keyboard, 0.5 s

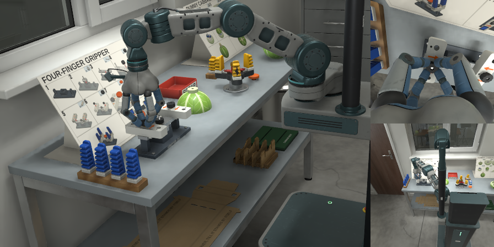R -172 599 1434, 0 100 0, 88 0 48, 21, tips 0 -20 156, 19 0 155, 0 20 156, -20 0 156. Base. Camera 706, -3 40 92, 100 9 0

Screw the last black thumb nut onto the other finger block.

> r1 z6 thumb 0 -26 13 index 36 2 23 middle 1 37 24 ring -38 2 24
